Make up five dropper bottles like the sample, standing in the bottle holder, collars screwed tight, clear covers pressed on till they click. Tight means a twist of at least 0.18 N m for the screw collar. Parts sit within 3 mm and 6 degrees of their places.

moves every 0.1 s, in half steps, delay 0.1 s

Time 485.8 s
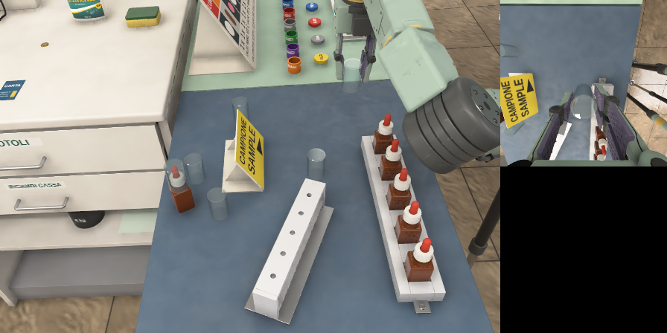C546 R541631442498600500600502499035e557597354

R561502439e557508443
R551506450e544514454
R532518469498502496500e523518471
R514528488
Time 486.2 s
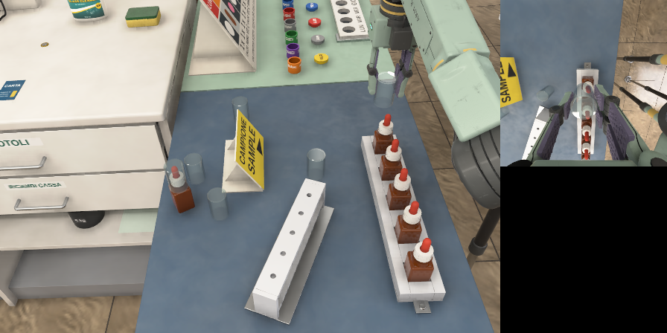C546 R556631427498600500600502499035e569600342

R504522498
R500506500
hold
hold
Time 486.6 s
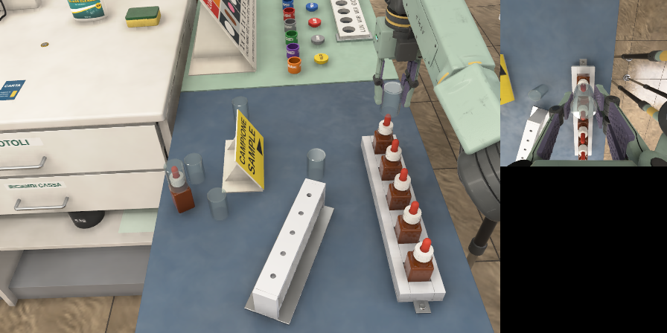C546 R558635425500600499600500498035e569602341

R500504500
R500508500
R500514500
R498518501
